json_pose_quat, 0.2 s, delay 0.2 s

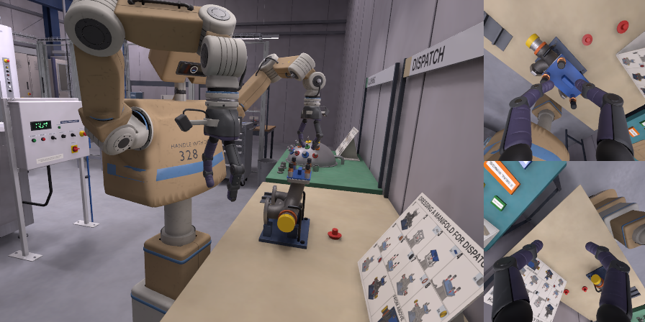R 376 -319 353, 0 0 -100, -87 50 0, 70, tips 0 -43 145, 0 43 146. L 374 324 351, 0 0 -100, 87 -50 0, 34, tips 0 26 146, 0 -25 147. Base. Camera 654 -774 523, -45 87 -22, 88 46 4
{"right": {"position": [0.376, -0.319, 0.353], "rotation": [0.001, -0.500, 0.866, 0.001], "gripper": 0.070, "thumb": [0.000, -0.043, 0.145], "index": [0.000, 0.043, 0.146]}, "left": {"position": [0.374, 0.324, 0.351], "rotation": [0.001, 0.865, 0.501, 0.000], "gripper": 0.034, "thumb": [0.000, 0.026, 0.146], "index": [0.000, -0.025, 0.147]}, "base": [0.000, 0.000, 0.000]}

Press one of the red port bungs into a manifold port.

{"right": {"position": [0.375, -0.321, 0.353], "rotation": [0.001, -0.500, 0.866, 0.002], "thumb": [0.000, -0.044, 0.145]}, "left": {"position": [0.373, 0.322, 0.351]}, "base": [-0.002, 0.000, -0.171]}
